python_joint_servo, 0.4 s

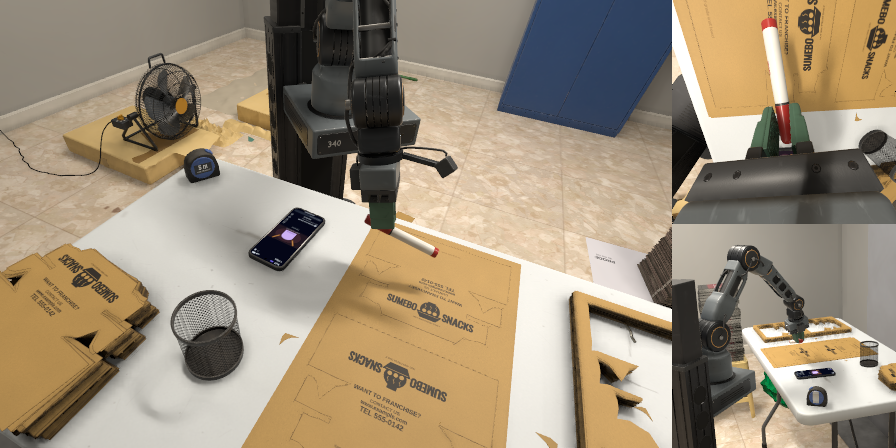R joints 15 29 107 17 30 95, 543 -101 115, 29 7 -95, 81 -55 20, 17. Torso joints 430. Camera 946 -367 514, -68 31 -66, 35 93 7
arm.servo_j([0.260, 0.505, 1.864, 0.289, 0.525, 1.651])
arm.gripper.move(0.017)
torso.move(0.430)

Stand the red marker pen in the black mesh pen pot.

arm.servo_j([0.260, 0.475, 1.819, -0.102, 0.570, 1.756])
arm.gripper.move(0.000)
